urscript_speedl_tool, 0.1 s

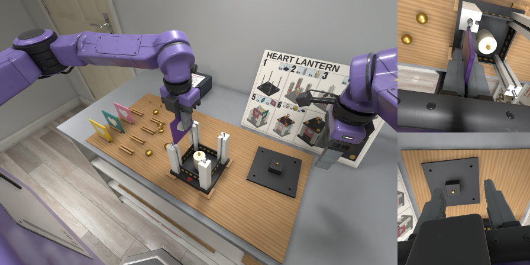R 284 389 284, 0 100 0, -38 0 -92, 55. L -62 391 410, 0 100 0, 84 0 -54, 7. Base. Camera 580, -4 73 69, 100 5 0

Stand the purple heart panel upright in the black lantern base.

speedl(in_tool([0.000, 0.000, 0.000, 0.00, 0.00, 0.00]), a=5) # right
rq_move(105) # right
speedl(in_tool([0.000, 0.001, 0.148, 0.00, 0.00, 0.00]), a=5) # left
rq_move(255) # left
set_base([0.000, 0.000, 0.00])
